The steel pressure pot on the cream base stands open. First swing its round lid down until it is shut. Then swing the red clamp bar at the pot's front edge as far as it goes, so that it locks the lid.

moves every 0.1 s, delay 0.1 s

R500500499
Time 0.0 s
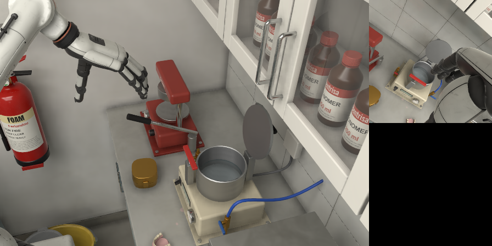C539 R451642459500600500596500529136t521485675i530648677m506649678r482650673l460647646e388628361

R506501499t500506501i500494501m500494500r500494500l500496502
R514504500501500499500t500511501i500489501m500488500r500488500l500492504
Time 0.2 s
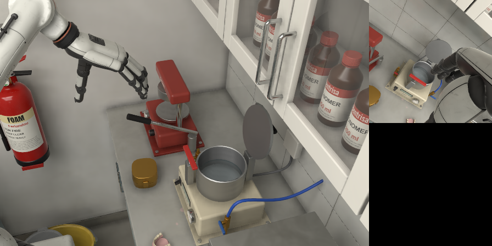C539 R451642459500600500596500529136t521485675i530648677m506649678r482650673l460647646e388628361

R526508502501500497500t500511501i500488501m500488500r500488500
R536512503501500495500t500512500i500489500m500488500r500488500
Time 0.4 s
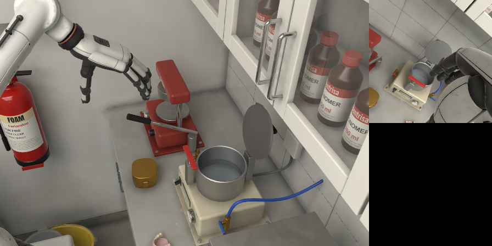C539 R455643460501600500596499529126t521493677i530639678m506641678r482641673l460641649e388628362

R543514505502500494500t500512500i500489500m500488500r500488500l501497502
R547516505503500492500t500512500i500489500m500488500r500488500l501496502
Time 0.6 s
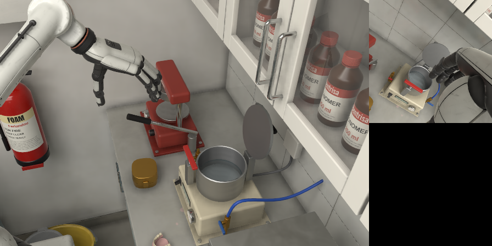C539 R464646461504600501596496529113t521500677i530633678m506634678r482634673l460639650e387628363

R548517504504500490500t500513500i500489500m500488500r500488500
R547517504504500489500t500512500i500489500m500488500r500488500l500494503
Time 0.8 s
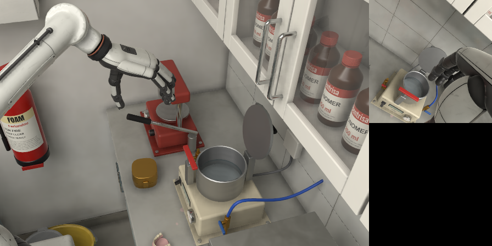C539 R474650462509600502595490529097t521507677i530625678m506626678r482626673l461637651e387628365

R548516504504501489500t500511500i500489500m500488500r500488500l500493503
R548516505504501489500t500499500i500500499m500499500r500495500l500491503
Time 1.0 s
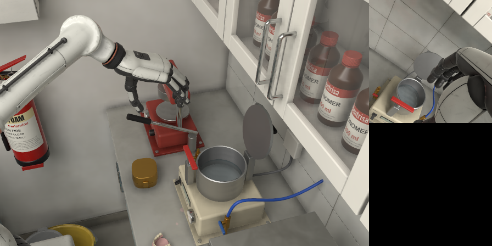C539 R485653464516599505594483529082t521515677i530618678m506618678r482618673l461634653e387627366

R548516505504500489500t500511499i500495499m500497499r500496500l500488502
R549514505504500489500t499500500i500497500m500497500l500497501
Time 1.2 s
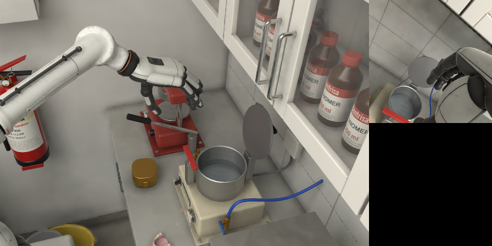C539 R496657465523597507593476528079t521516677i530617678m506616678r482614673l461627655e388627368

R549512505504500489500t500503500l500497500
R550510505504500490500t501508499i500494500m500497500l500494499
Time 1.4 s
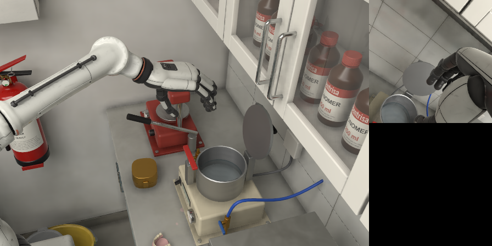C539 R507660467530595509591469528071t521521676i530613678m506613678r482613673l461624656e390627371

R550508505503500491500t502524497i500488499m500495499l500491499
R551507505502500493500t500503500i500498500m500499500l500500499
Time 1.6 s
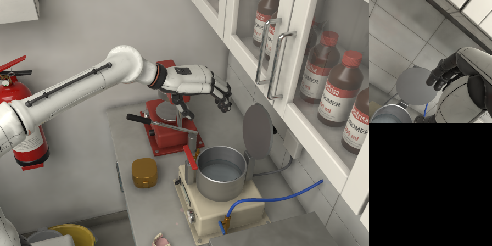C539 R518662468535593511589463527065t522525676i530610678m506611678r482613673l461618655e393627375

R552506506502501495500t499492501i500504500m500501500l500499500
R552505506m500503501
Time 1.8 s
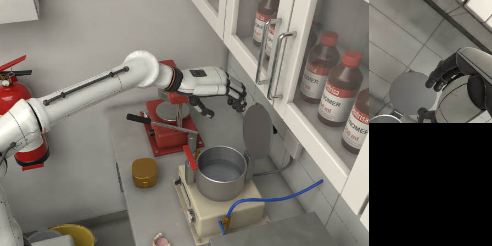C539 R529663469538592511588460527054t522533676i530606678m506610677r482613673l461618655e398627380

R551504505
R549505505501500498500
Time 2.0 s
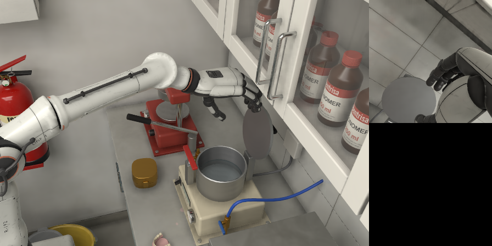C539 R541665471539592512588460526067t521523677i530611678m506612678r482613673l461616655e405628385

R544509504
R536514503
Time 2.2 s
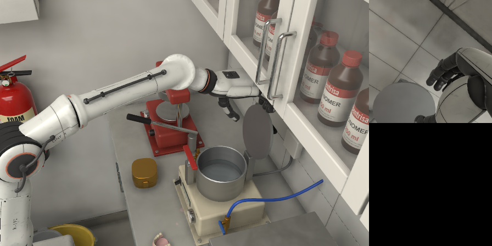C539 R551666472539591512587460527069t521522677i530611678m506612678r482613673l461616655e413630390

R526519502
R517525501
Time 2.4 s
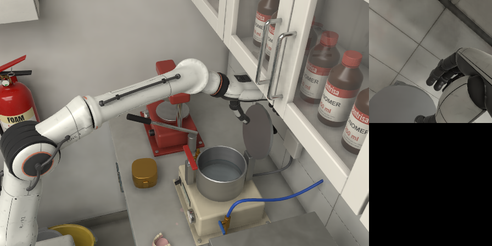C539 R559670473539591512587459527069t521522677i530611678m506612678r482613673l461616655e420633394

R508525500
R503521499
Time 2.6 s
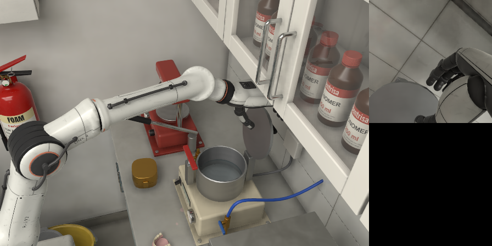C539 R562676474539591512587459527069t521522677i530611678m506612678r482613673l461616655e423634395

R500513498
hold
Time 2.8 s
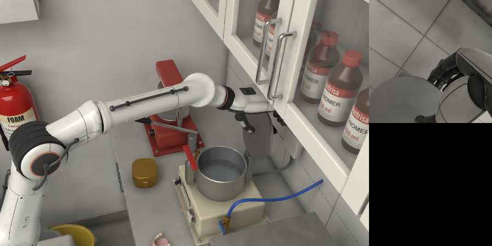C539 R562680474540591512587458526069t521522677i530611678m506612678r482613673l461616655e423634395

hold
hold
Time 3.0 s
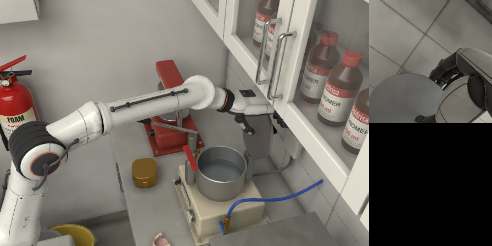C539 R562681474540591512587458526069t521522677i530611678m506612678r482613673l461616655e423634395

R499499499
R497499498
R491498496
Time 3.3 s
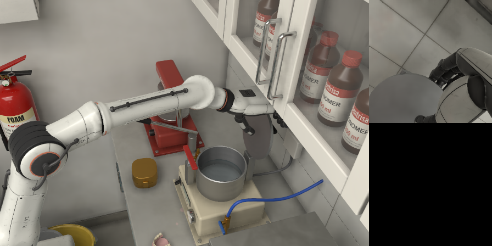C539 R562681474540591512587458526069t521522677i530611678m506612678r482613673l461616655e423634395

R483497494500500501500
R474495491499500502500
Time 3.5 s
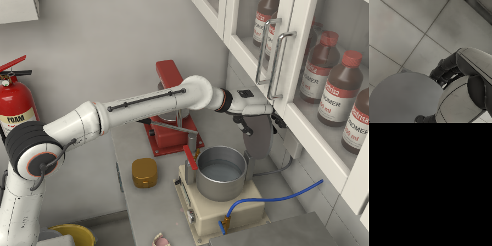C539 R560681473540591512587458526069t521522677i530611678m506612678r482613673l461616655e422633394

R468494489499500502500
R463494488499500503500i500497500
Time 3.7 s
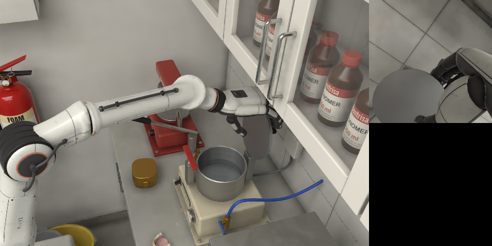C539 R554680471539591512587459526071t521522677i530615678m506613678r482613673l461616655e418632392

R460496486499500504500i500496500m500498499
R459501486499500505500i500495500
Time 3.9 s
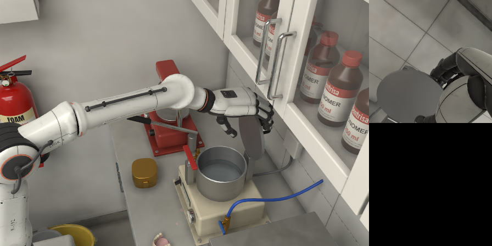C539 R546679469538592511588461527072t521522677i530615678m506614678r482613673l461616655e412630389

R460506487498500506500i500494500m500497499
R461511487498500506500
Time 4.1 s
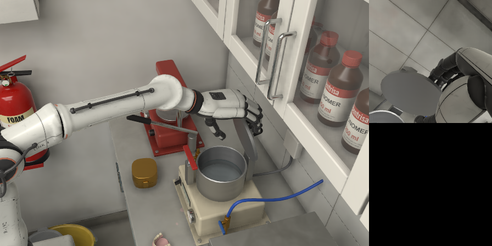C539 R537680466535593511589464527071t521521677i530614678m506613678r482613673l461616655e405628384

R462515487498500506500i500494500
R464520488498500506500m500498500
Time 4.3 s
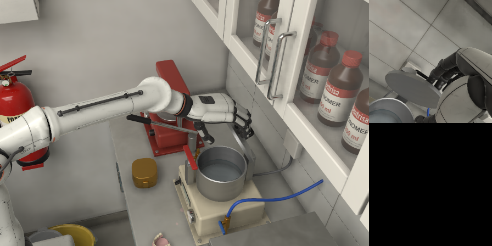C539 R529683463532594510590467527070t521521677i530613678m506612678r482613673l461616655e400627381

R467524489498500506500i499495500m500499500
R471528490498500507500m500501500
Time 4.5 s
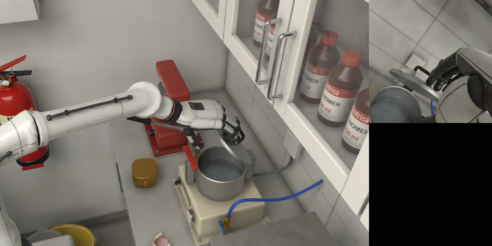C539 R521688461528595509592470527069t521521677i530612678m506611678r482613673l461616655e395627377

R474532491498500507500
R479533493498500505500
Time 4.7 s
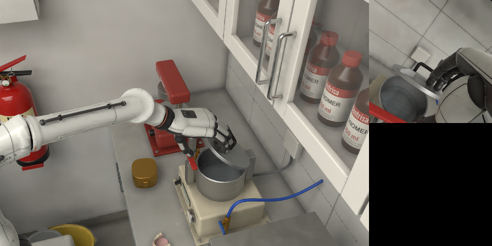C539 R515694459524597508593475527068t521521677i529610678m506611678r482613673l461616655e392627375

R483533494498500504500
R489528496499499504500i500498499
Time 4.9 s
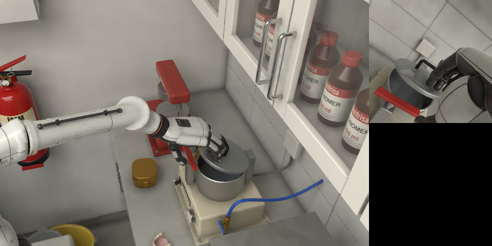C539 R510702458522597506593477528068t521521677i529610678m506612678r482613673l461616655e391627373

R492524497499500504500i500499499
R495518497
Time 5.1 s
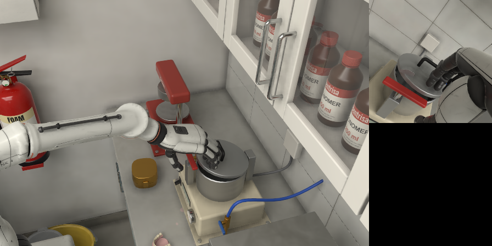C539 R508708457519598506594480528068t521521677i529608678m506612678r482613673l461616655e391627373

R497514498i501501500
R498511499500500501500i501502500
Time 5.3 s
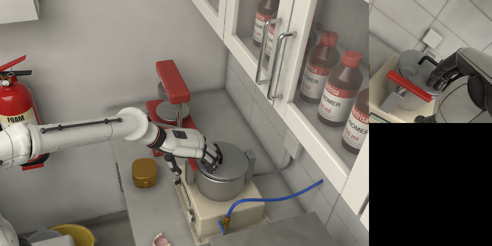C539 R507711457518598505594481528068t521521677i529609677m506612678r482613673l461616655e391627373

R499509499
R500508499i500502500
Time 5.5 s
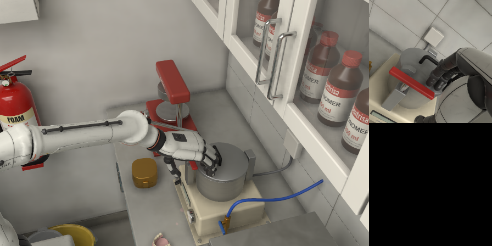C539 R507714457517598505594482528068t521521677i530609677m506612678r482613673l461616655e391627374

R500508499500499501500i500502501
Ri500503501
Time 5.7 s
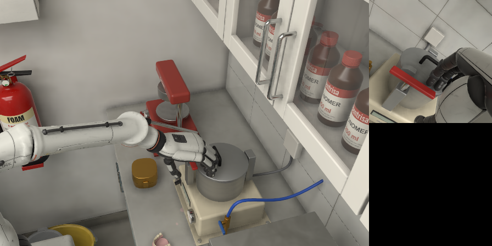C539 R507714457518598506594481528068t521521677i530609677m506612678r482613673l461616655e392627374

Ri500504501
Ri501504501
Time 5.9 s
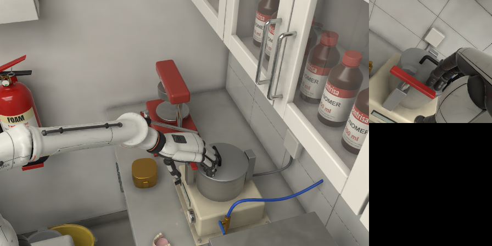C539 R507714457518598507594481529068t521521677i530609677m506612678r482613673l461616655e391627374

hold
R500506499i501505501
R497502499
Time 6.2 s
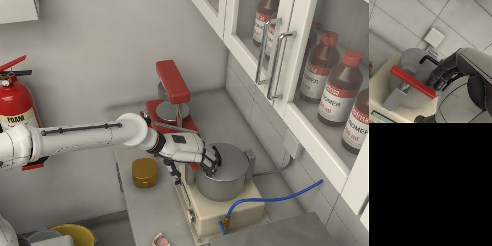C539 R507714456518598507594480528068t521521677i530610677m506612678r482613673l461616655e391627374

R493497499i500505501
R489496497i500503501
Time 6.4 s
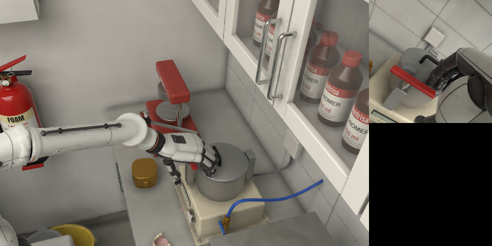C539 R506714456518598506594481528069t521521677i530612678m506612678r482613673l461616655e391627373

R485496494i500499500
R484497492i500497499
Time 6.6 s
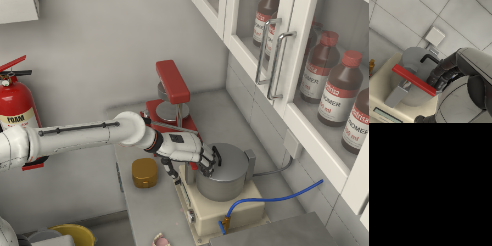C539 R505714456517598506594482528071t521521677i530615678m506612678r482613673l461616655e390627372

R483499492
R483499495i499495499
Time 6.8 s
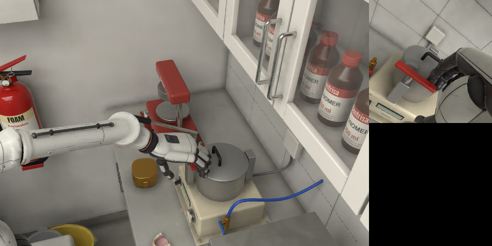C539 R501713454517598506594482529072t521521677i530616678m506613678r482613673l461616655e387627369

R482499497499501500500i499493500
R482499500i499492500
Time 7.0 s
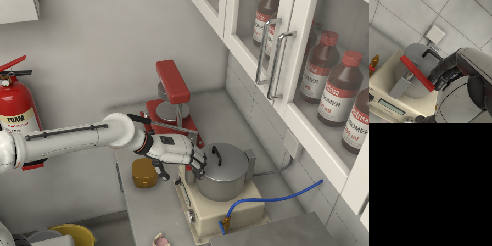C539 R497713453517598506594482528072t521521677i530617678m506612678r482613673l461616655e385628367

R482499502i500491500
R484500504
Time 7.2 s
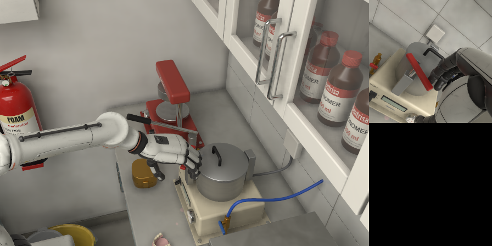C539 R493713453517598505594482528071t521521677i529616678m506612678r482613673l461616655e383628365

R486500506i501492499
R489500506i501493499
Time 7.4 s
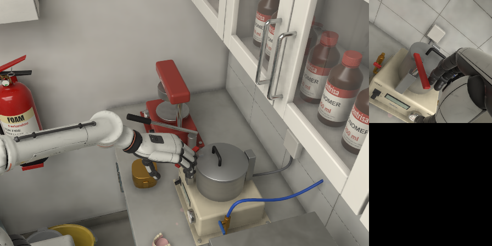C539 R490713454518598505594482527070t521521677i529613678m506612678r482613673l461616655e383628363

R491500506
R493500506
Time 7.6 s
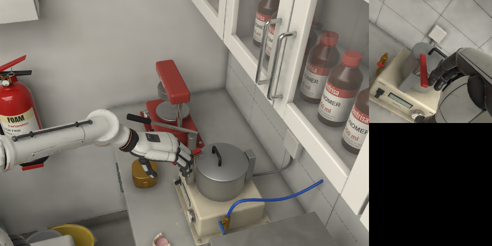C539 R488713456517598505595482527069t521521677i529611678m506612678r482613673l461616655e383628363

R494499506
R496499504i501497500
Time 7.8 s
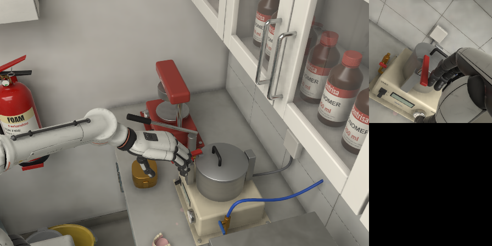C539 R486713457517598504595482527068t521521677i529610678m506612678r482613673l461616655e383628362

Ri502496500
Ri503496500
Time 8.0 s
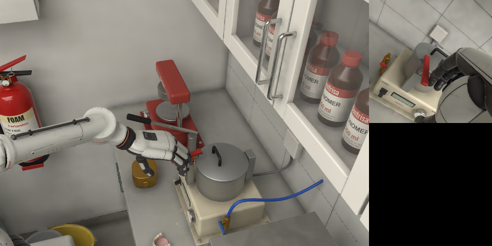C539 R486713457517598504595482526069t521521677i528611678m506612678r482613673l461616655e383628362

hold
R498499501t500496500i503500500m500503500r500504500l500503500
R499496495t500491500i504507500m500509500r500509500l501505501
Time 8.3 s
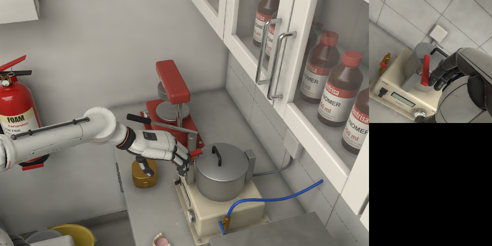C539 R486713457517598504595483526069t521521677i529611678m506612678r482613673l461616655e383628362

R499490488t500486500i504514500m500514500r500514500l501510500
R496479483t500483500i503522500m500517500r500517500l500512498
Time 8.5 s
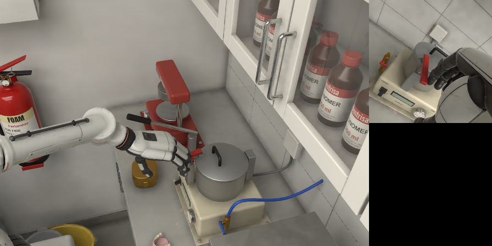C539 R486712455517599504595483527080t521516677i531615678m506618678r482619673l461620655e382628362

R493469481t500482500i500521500m500517500r500517500l500513496
R490462484t500482500i497513500m500518500r500516500l499515494
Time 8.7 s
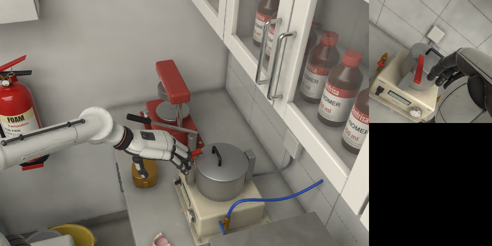C539 R484707452517598505594482528103t521505677i533630678m506629678r482630673l461628654e379629358

R489460488t501482498i497511500m500518500r500513500l499515494
R489462490r500511500l499511495
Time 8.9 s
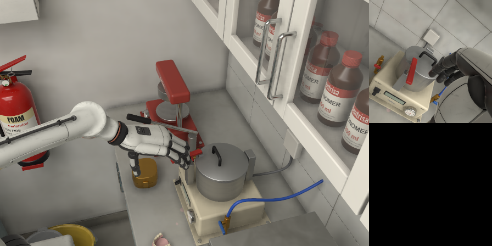C539 R482699449517598505594482528126t521493677i531639678m506640678r482640673l461637651e375631354

R489466491i500506499r500508500l500507497
R492473493t500498500i500504499l500503498
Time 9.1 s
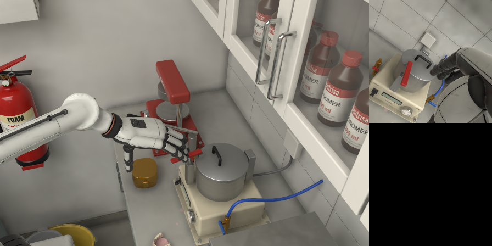C539 R479691447517598505594482528136t522485675i530645678m506649678r482647673l460645647e373633351

R495482496
R498492498
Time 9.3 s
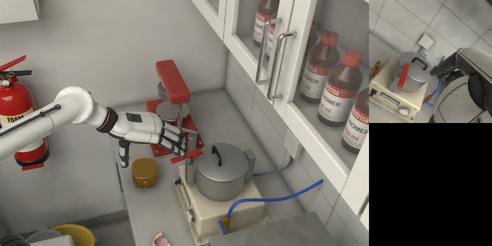C539 R478685445517598505594482528136t522484675i530645678m506649678r482650673l461644647e371634349

R500498499
hold
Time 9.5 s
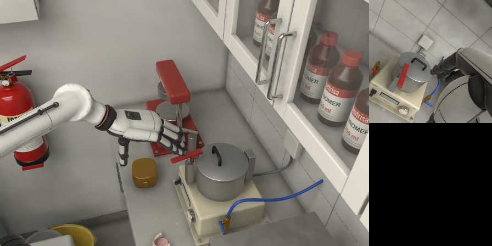C539 R477684445517598505594482528136t521484675i530647678m506649678r482650673l461643648e371634348

hold
hold
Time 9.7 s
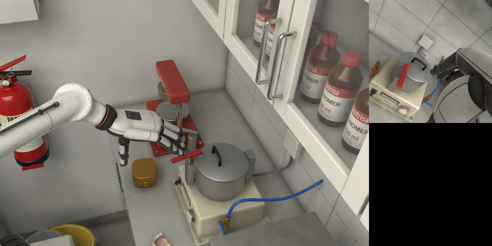C539 R477684445517598505594483528136t521484675i530647677m506649678r482650673l461643648e371634348

hold
hold
